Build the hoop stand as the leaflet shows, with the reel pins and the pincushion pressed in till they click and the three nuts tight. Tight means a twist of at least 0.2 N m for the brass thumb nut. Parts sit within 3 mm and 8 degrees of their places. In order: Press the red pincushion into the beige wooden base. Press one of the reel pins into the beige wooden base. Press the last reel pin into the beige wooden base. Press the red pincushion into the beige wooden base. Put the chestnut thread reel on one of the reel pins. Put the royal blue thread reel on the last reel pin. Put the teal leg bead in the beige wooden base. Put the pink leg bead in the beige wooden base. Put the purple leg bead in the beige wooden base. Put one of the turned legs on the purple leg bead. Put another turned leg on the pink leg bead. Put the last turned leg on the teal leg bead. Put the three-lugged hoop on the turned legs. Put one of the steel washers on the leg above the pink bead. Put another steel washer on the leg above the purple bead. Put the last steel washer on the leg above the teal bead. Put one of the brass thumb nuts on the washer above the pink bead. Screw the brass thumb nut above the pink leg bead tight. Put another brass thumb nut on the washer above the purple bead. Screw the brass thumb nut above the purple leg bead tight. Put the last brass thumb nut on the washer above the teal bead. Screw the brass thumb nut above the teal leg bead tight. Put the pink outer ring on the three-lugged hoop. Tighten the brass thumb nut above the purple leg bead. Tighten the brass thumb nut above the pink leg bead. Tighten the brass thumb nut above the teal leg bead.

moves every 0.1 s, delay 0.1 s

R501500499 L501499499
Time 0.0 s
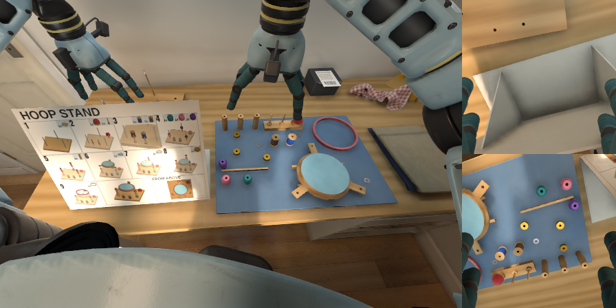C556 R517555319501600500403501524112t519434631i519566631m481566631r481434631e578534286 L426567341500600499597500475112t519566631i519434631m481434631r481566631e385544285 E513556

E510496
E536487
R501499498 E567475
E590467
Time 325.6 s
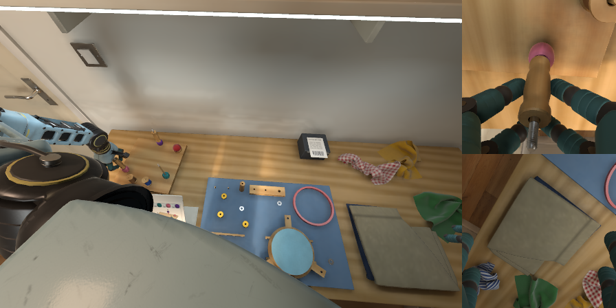C557 R635603250500600500449500586112t519434631i519566631m481566631r481434631e614546176 L371663346475596510482506402017t518516631i519482630m481494630r481506630e389548296 E529557

Li500504499m500503499r500497499
Lt500499500i500501500m500501500r500499500
Lt500501500i500499500m500499500r500501500
Lt500503500i500497500m500497500r500503500
Lt500505500i500495500m500495500r500505500
Lt500512500i500488500m500482500r500518500
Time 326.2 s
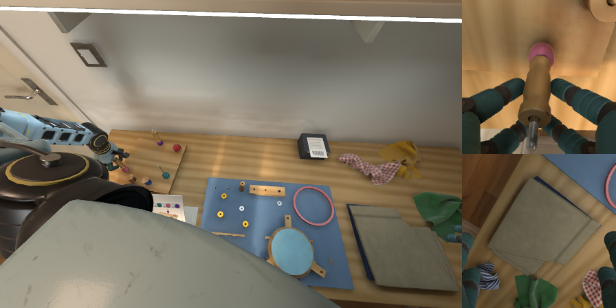C557 R635603250500600500449500586112t519434631i519566631m481566631r481434631e614546176 L371663346475596510482506402020t518517631i519480631m481492631r481508631e389548296 E529557

Lt500508500i500492500m500483500r500517500
Li500497500m500487500r500513500
hold
Lm500497500r500503500
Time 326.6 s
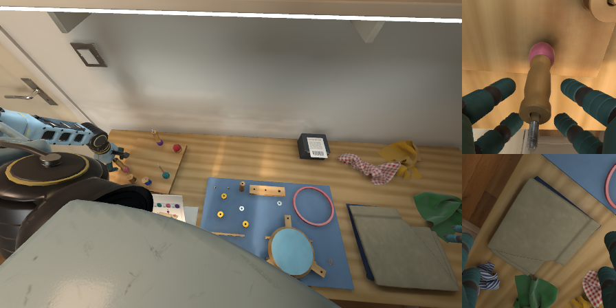C557 R635603250500600500449500586112t519434631i519566631m481566631r481434631e614546176 L371663346475596510482506402039t518527631i519472631m481476631r481524631e389548296 E529557

hold
hold
L502497499
L505494498
L509490497
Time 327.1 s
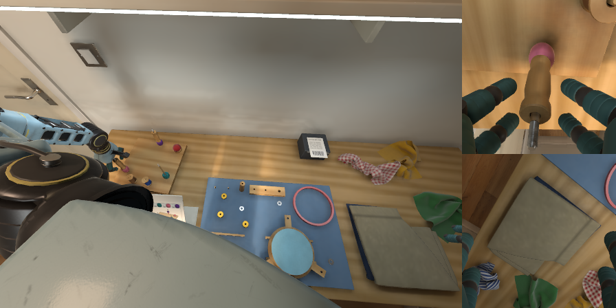C557 R635603250500600500449500586112t519434631i519566631m481566631r481434631e614546176 L372663346475596510482506402038t518527631i519473631m481473631r481527631e389548296 E529557

L514486497
L519482496
L525479496e494492486
L530477496e494492484
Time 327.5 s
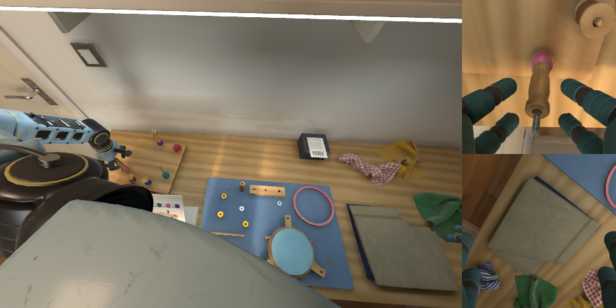C557 R635603250500600500449500586112t519434631i519566631m481566631r481434631e614546176 L377657345475596510482506402038t518527631i519473631m481473631r481527631e387545293 E529557

L535476496
L539476495
L543477494
L547480495
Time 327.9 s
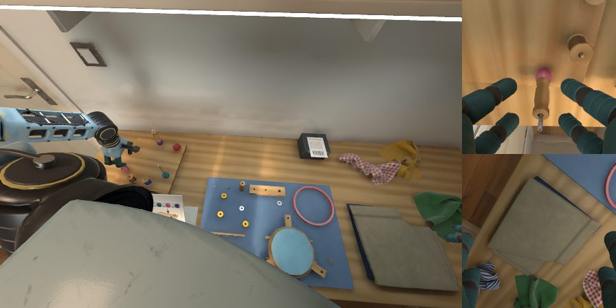C557 R635602250501600500449500586112t519434631i519566631m481566631r481434631e614546176 L390648343475596511482506402038t518527631i519473631m481473631r481527631e385541288 E529557

L550483495
L553486495499499500500
L555488495498499500500
L556493494498499500500
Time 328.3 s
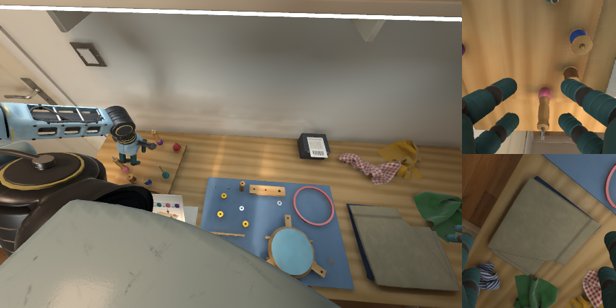C557 R635603250500600500449500586112t519434631i519566631m481566631r481434631e614546176 L408642342474596510483506402038t518527631i519473631m481473631r481527631e386541288 E529557

L557497492497498500500
L558500490497498500500
L559500490497498500500
L559501489498498500500
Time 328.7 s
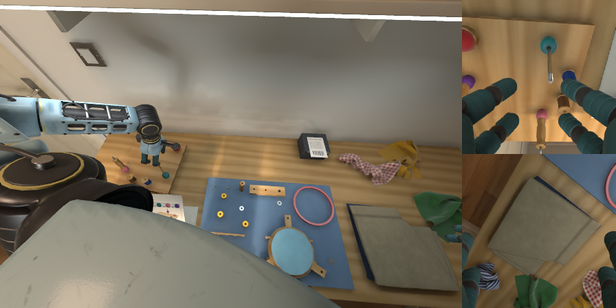C557 R635603250500600500449500586112t519434631i519566631m481566631r481434631e614546176 L429641339474596506485502401038t518527631i519473631m481473631r481527631e389546297 E529557

L559502489498498500500
L558504488e531520535
L556506487i500501500m500501500r500499500e534519534
L554508486499500499500r500500501
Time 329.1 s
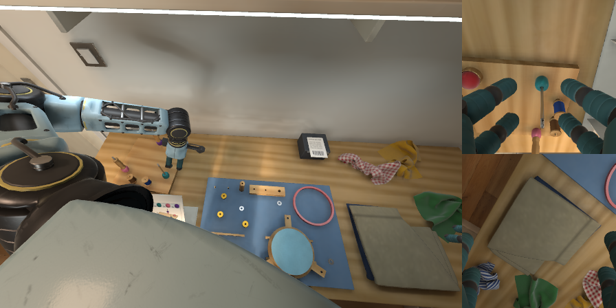C557 R635603250500600500449500586112t519434631i519566631m481566631r481434631e614546176 L450642335473596504487500401038t518527631i519473631m481473631r481527631e399555310 E529557

L553509486
L553509486
L555509487i500501500m500501500r500498499
L556511487i500500501m500500501r500499499
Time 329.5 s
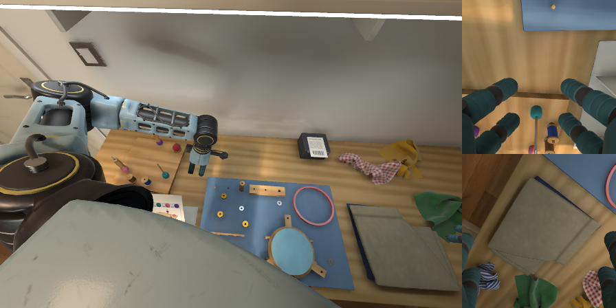C557 R635602250500600500449500586112t519434631i519566631m481566631r481434631e614546175 L470645330473596503487499401037t518527631i519474631m481474631r481527632e412561320 E529557

L556512488
L554513488
L550513488e550516507
L544514488i500500499m500500499
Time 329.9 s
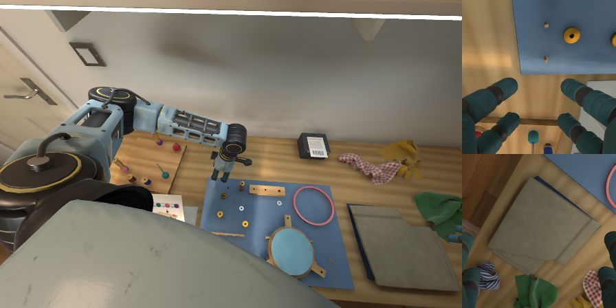C557 R635602250500600500449500586112t519434631i519566631m481566631r481434631e614546175 L490650325473596502487499401037t518527631i519473632m481474632r481526631e430570326 E529557

L539514489t500499500
L532515492
L525514495
L518512497
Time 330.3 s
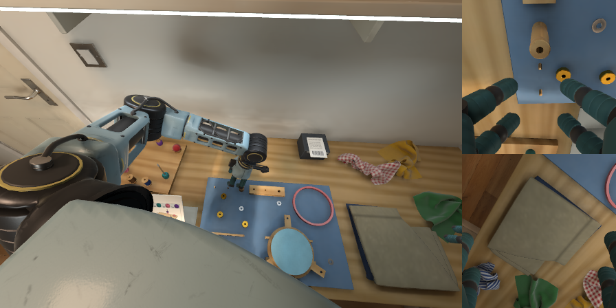C557 R634603250500600500449500586112t519434631i519566631m481566631r481434631e613546175 L504656322473596502487499401036t518526631i519474631m481474631r481526631e446576326 E529557

L513510497
L509508498
L505505498
L502503499
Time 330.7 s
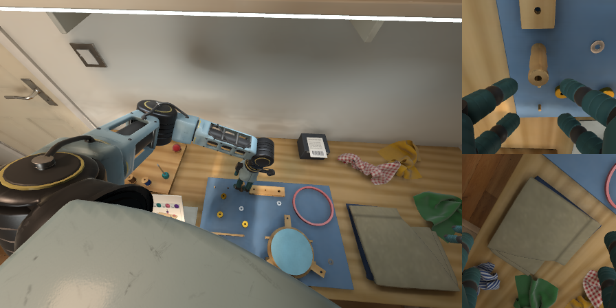C557 R634603250500600500449500586112t519434631i519566631m481566631r481434631e613546175 L509660321473596503487499401036t518526631i519474631m481474631r481526631e452578325 E529557

hold
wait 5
L498499500
hold
hold
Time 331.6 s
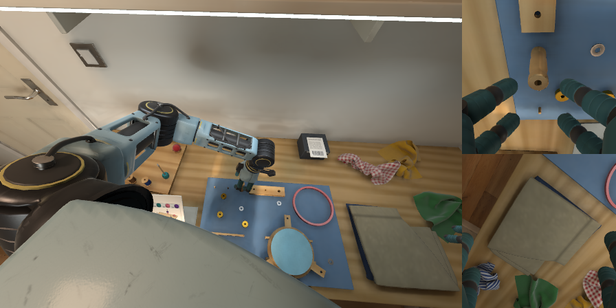C557 R634603250500600500449500586112t519434631i519566631m481566631r481434631e613546175 L509660321474596503487499401036t518526631i519474631m481474631r481526631e453579325 E529557

hold
L498502500
L498505501
L497509501
L496512501
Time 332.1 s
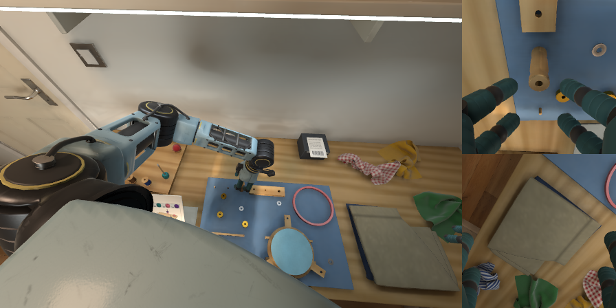C557 R634603250500600500449500586112t519434631i519566631m481566631r481434631e613546175 L509661321474596503487499401036t518526631i519474631m481474631r481526631e453579325 E529557

L496516501t500497499i500505499m500506499r500495499
L496519501t500498500i500502500m500502500r500498500
L495520500t500497500i500504500m500504500r500496500
L494519499t500499501i500501501m500500501r500500501
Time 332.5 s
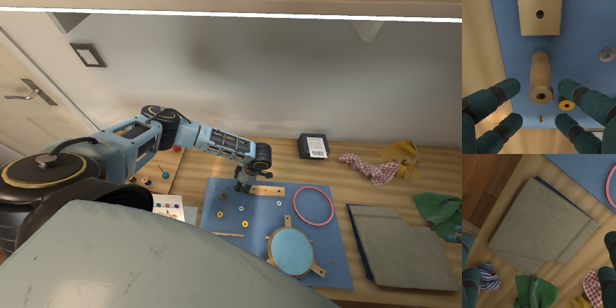C557 R634603250500600500449500586112t519434631i519566631m481566631r481434631e613546175 L508667322473596503487499401031t518524630i519476630m481477630r481523630e453581323 E529557

L494516499t500498500i500504500m500504500r500496500
L495514500t500500501i500500501m500499500r500501500
L497509500i500499500m500499500r500501500
L497506499t500501500e503500500
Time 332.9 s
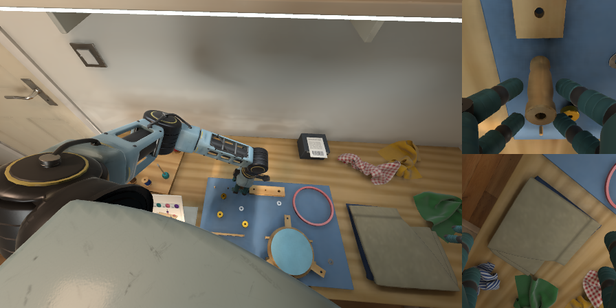C557 R634603250500600500449500586112t519434631i519566631m481566631r481434631e614546175 L507673322473596503487499401028t518523631i519478631m481478631r481522631e453584322 E529557

hold
hold
hold
Lt500495500i500505500m500504500r500496500
hold
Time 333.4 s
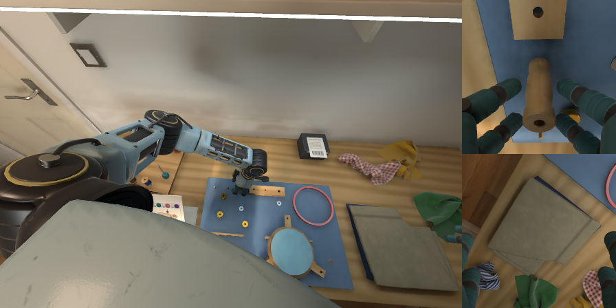C557 R634603250500600500449500586112t519434631i519566631m481566631r481434631e613546175 L506674322474596503487499401030t518523631i519477631m481477631r481523631e454584322 E529557

Lt500495500m500504500r500496500
Lt500495500i500505500m500504500r500496500
Lt500495500m500504500r500496500
Lt501500500i500499500m500504500r500496500
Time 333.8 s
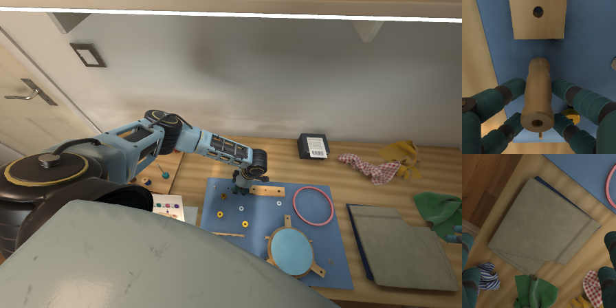C557 R634603250500600500449500586112t519434631i519566631m481566631r481434631e613546175 L506674322474596503487499401019t518517631i519482631m481481631r481519631e454584322 E529557

Lt500501500m500504500r500496500
Lm500504500r500496500
Li500501500m500504500r500496500
Lm500504500r500496500
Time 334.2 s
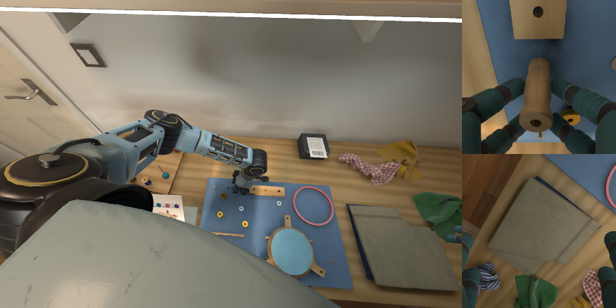C557 R634603250500600500449500586112t519434631i519566631m481566631r481434631e614546175 L506674322474596503487499401020t519517631i519481631m481486631r481514631e454584322 E529557

Lm500504500r500496500
Lm500504500r500496500
Lm500504501r500496501
Lm500504501r500496501
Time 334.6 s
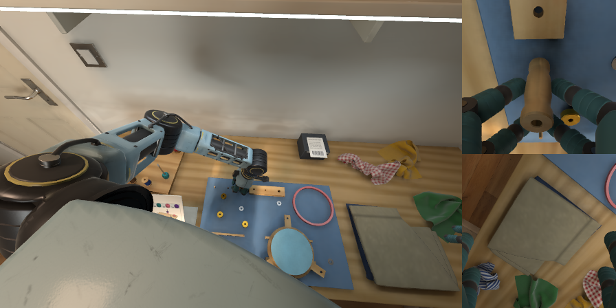C557 R634603250500600500449500586112t519434631i519566631m481566631r481434631e613546175 L506674322474596503487499401020t518518631i519481631m481491631r481509631e454584322 E529557

Lt500498499i500502499m500501499r500499499
L499499500t500494498i500508498m500506497r500495497
L499497500r500494497
L499493500r500495498
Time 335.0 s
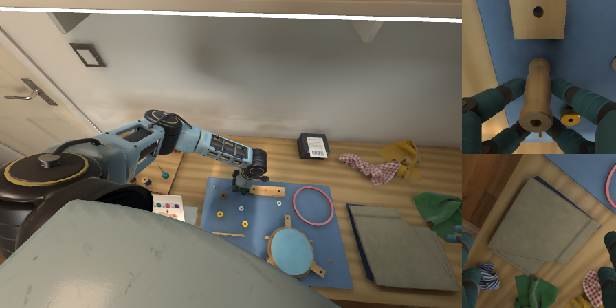C557 R634603250500600500449500586112t519434631i519566631m481566631r481434631e613546175 L506674322474596503487499401018t518516631i519482631m481493631r481507631e454584322 E529557

L499490499
L499486500
L498483500
L495480501
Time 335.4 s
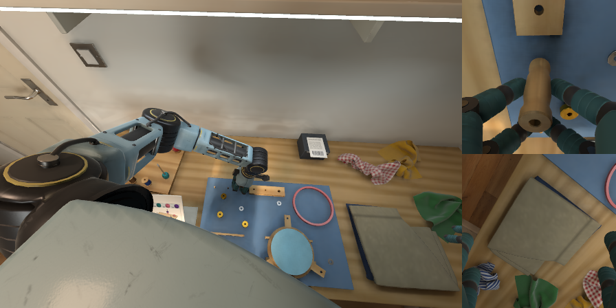C557 R634603250500600500449500586112t519434631i519566631m481566631r481434631e613546175 L506671322474596503487500401017t518516631i519483631m481494631r481506631e453582323 E529557

L491478501
L484476504
L477474507
L468471510
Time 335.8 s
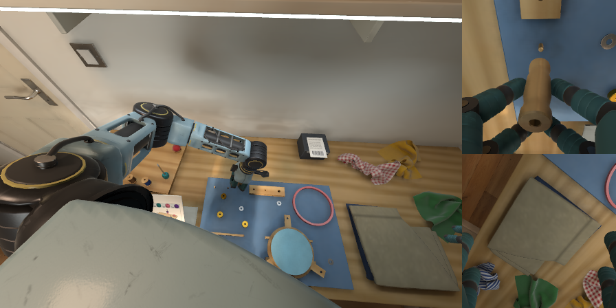C557 R634603250500600500449500586112t519434631i519566631m481566631r481434631e613546175 L504663322474597503487500401017t518516631i519483631m481494631r481506631e448579325 E529557

L463469512
L458470512e460476503
L456472512
L456476511
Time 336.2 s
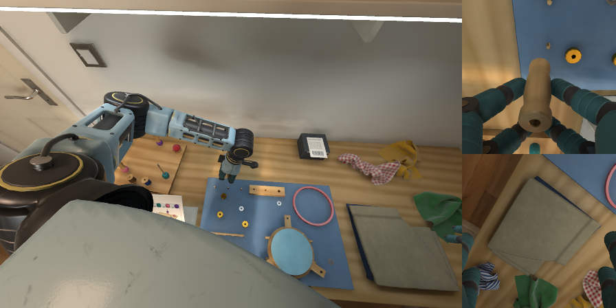C557 R634603250500600500449500586112t519434631i519566631m481566631r481434631e614546175 L492653327474597503487500401017t518516631i519483631m481494631r481506631e434572326 E529557

L456478510
L454481509500501501500
L451483508500502501500
L448485506500502501500
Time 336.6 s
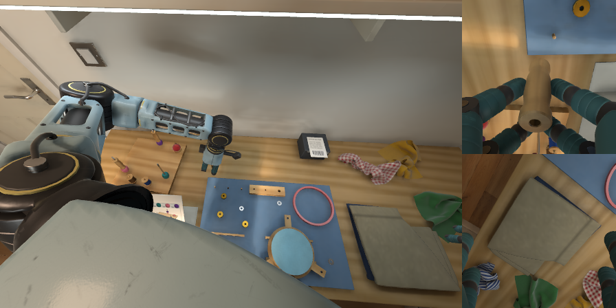C557 R635603250500600500449500586112t519434631i519566631m481566631r481434631e614546175 L476644331474597503487500401017t518516631i519483631m481494631r481506631e419564323 E529557

L447486504500502501500
L447489503
L448492502499502501500
L449494503
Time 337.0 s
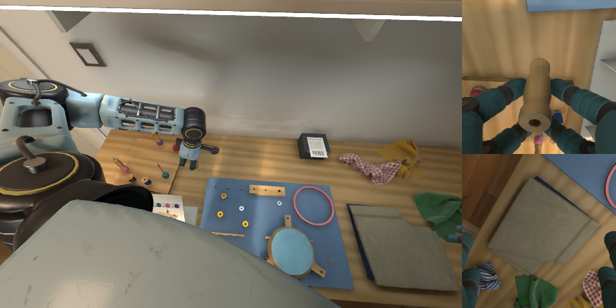C557 R635603250500600500449500586112t519434631i519566631m481566631r481434631e614546175 L458639333474597504484500401017t518516631i519483631m481494631r481506631e403556314 E529557

L450495504
L454495504
L457495505
L460497505
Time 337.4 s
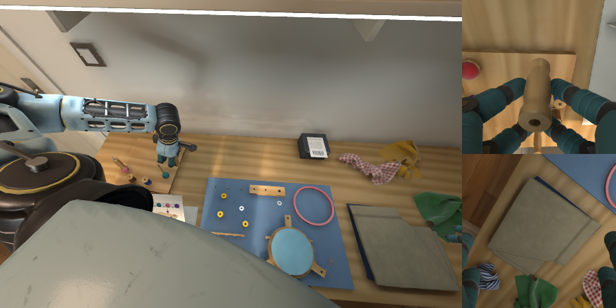C557 R635603250500600500449500586112t519434631i519566631m481566631r481434631e614546176 L440637335474596504483499402017t518516631i519483631m481494631r481506631e393550303 E529557

L462499504
L466500503
L472500503
L480500502
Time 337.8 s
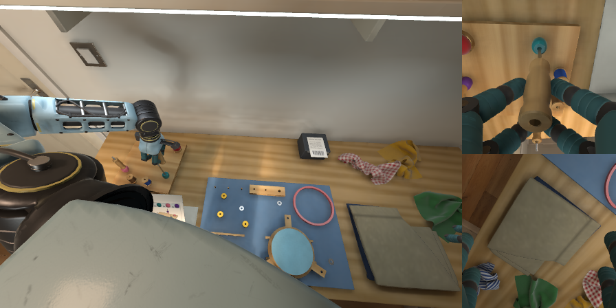C557 R635603250500600500449500586112t519434631i519566631m481566631r481434631e614546176 L427636336474596504483499402017t518516631i519483631m481494631r481506631e388545295 E529557

L486500501
hold
hold
hold
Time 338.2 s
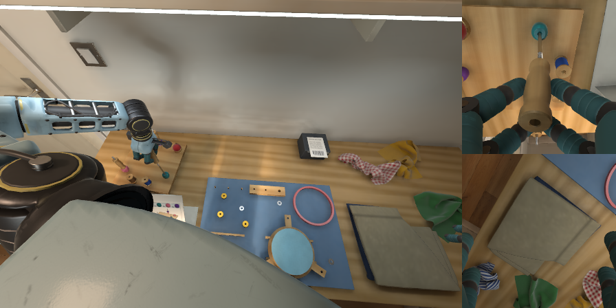C557 R635603250500600500449500586112t519434631i519566631m481566631r481434631e614546176 L421637337474596504483499402017t518516631i519483631m481494631r481506631e387543292 E529557

hold
hold
hold
L500500498
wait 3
L499501499503501500500
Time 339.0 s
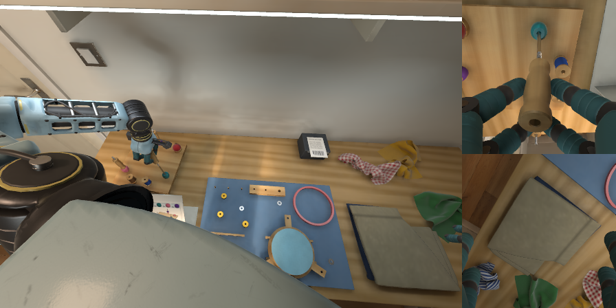C557 R635603250500600500449500586112t519434631i519566631m481566631r481434631e614546176 L421637337473596504483499402017t518516631i519483631m481494631r481506631e387543292 E529557

L498503498505501499500
L498505498505500499500
L498505498
L499504498
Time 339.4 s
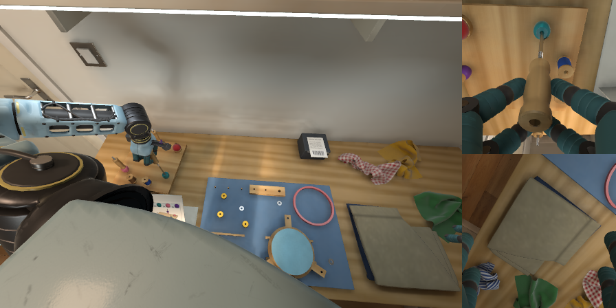C557 R635603250500600500449500586112t519434631i519566631m481566631r481434631e614546176 L421638337474596508482503402017t518516631i519483631m481494631r481506631e386543291 E529557

L500503499
L500502499
hold
hold
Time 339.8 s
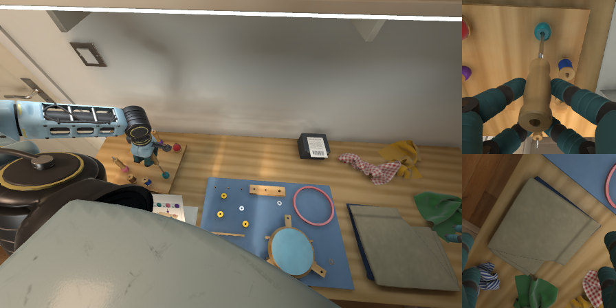C557 R635603250500600500449500586112t519434631i519566631m481566631r481434631e614546176 L421639337474596509482504402017t518516631i519483631m481494631r481506631e387543291 E529557

hold
L500501499
L500502499
L500502499
hold
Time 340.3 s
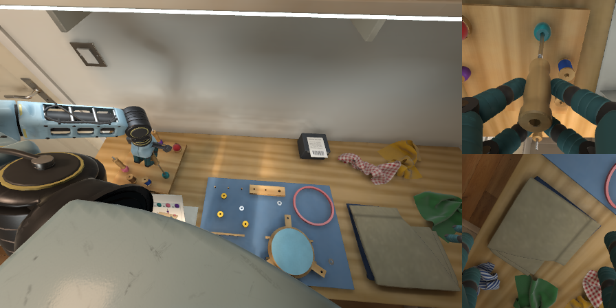C557 R635603250500600500449500586112t519434631i519566631m481566631r481434631e614546176 L421640337474596509482504402017t518516631i519483631m481494631r481506631e387543292 E529557

hold
hold
L500501498
L500502498
L500504499
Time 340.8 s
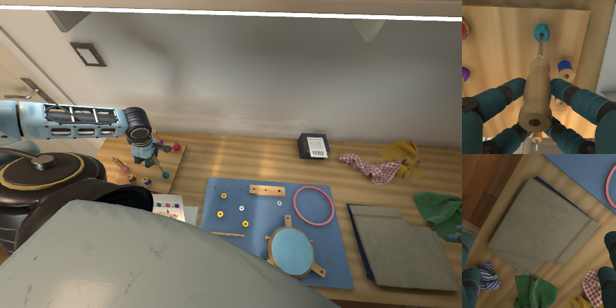C557 R635603250500600500449500586112t519434631i519566631m481566631r481434631e614546176 L421640337474596509483504402017t518516631i519483631m481494631r481506631e387543292 E529557

L500505499
L500506499
L500506499
L500506500
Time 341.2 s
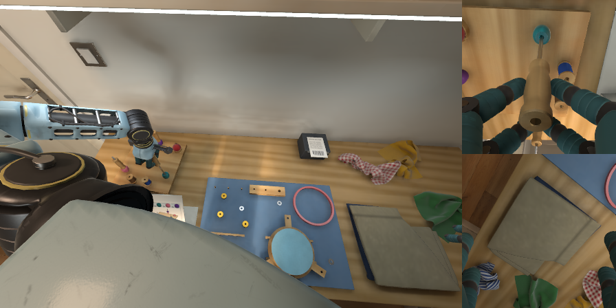C557 R635603250500600500449500586112t519434631i519566631m481566631r481434631e614546176 L421642336474596509483504402017t518516631i519483631m481494631r481506631e387544293 E529557

L500506500
hold
hold
L499500499
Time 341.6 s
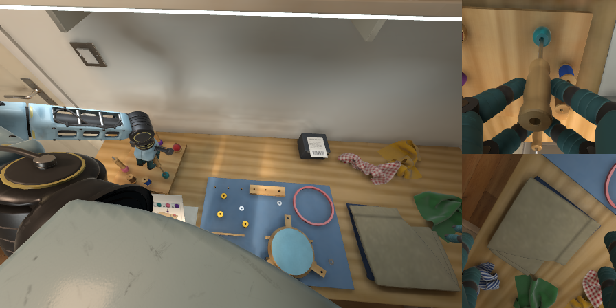C557 R635603250500600500449500586112t519434631i519566631m481566631r481434631e614546176 L421644337474596509483504402017t518516631i519483631m481494631r481506631e388545294 E529557

hold
hold
L500503499
L500507499
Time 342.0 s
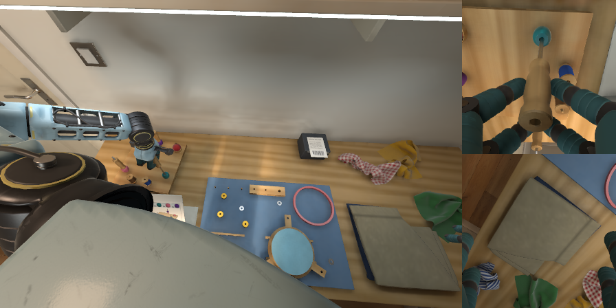C557 R635603250500600500449500586112t519434631i519566631m481566631r481434631e614546176 L421644337474596509483504402017t518516631i519483631m481494631r481506631e388544294 E529557

L500512499
L500515500
L500518500
L500521499
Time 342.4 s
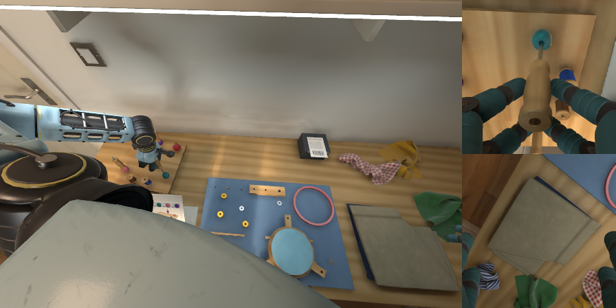C557 R635603250500600500449500586112t519434631i519566631m481566631r481434631e614546176 L421649337474596509483504402017t518516631i519483631m481494631r481506631e389546296 E529557

L500522499t500497499i500508497
L500523498
L500522498
L500520497
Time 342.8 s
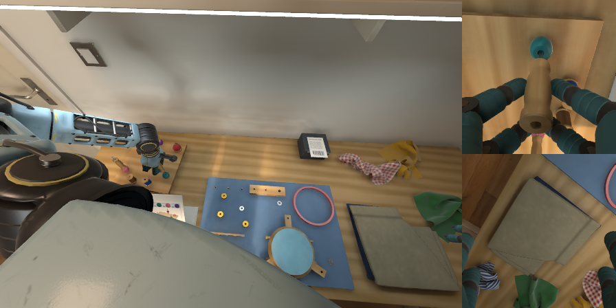C557 R635603250500600500449500586112t519434631i519566631m481566631r481434631e614546176 L421657337474596509483504402017t518516631i519483631m481494631r481506631e391549300 E529557

L499517497
L499513497
L499508497
hold
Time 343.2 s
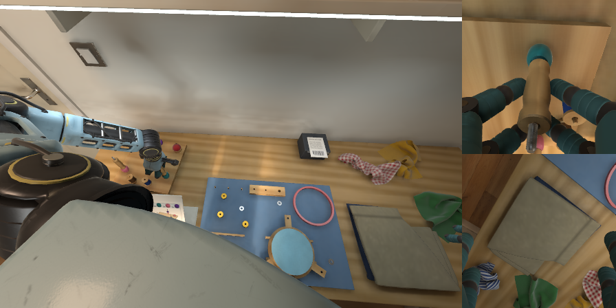C557 R635602250500600500449500586112t519434631i519566631m481566631r481434631e614546175 L421663336474596509483504402017t518516631i519482631m481494631r481506631e393552302 E529557

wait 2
Lt500498500i500506498m500503499r500497499
Lt500499500i500502500m500501500r500499500
Lt500501500i500499500m500499500r500501500
Lt500504500i500497500m500497500r500503500
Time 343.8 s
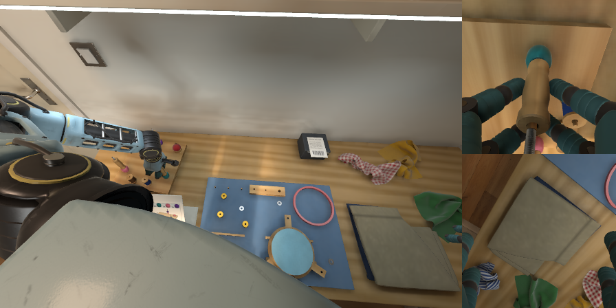C557 R635603250500600500449500586112t519434631i519566631m481566631r481434631e614546175 L421664336474596509483505402018t518515631i519481631m481493631r481507631e393553303 E529557

Lt500506500i500496500m500495500r500505500
Lt500510500i500489499m500482500r500517500
Lt500507500r500516500
Li500496500
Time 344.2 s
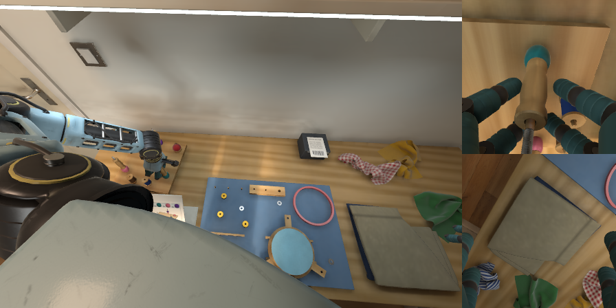C557 R635603250500600500449500586112t519434631i519566631m481566631r481434631e614546176 L421664336474596509483504402030t518522631i519476631m481487631r481513631e393553303 E529557

Li500502500r500506500
hold
hold
hold
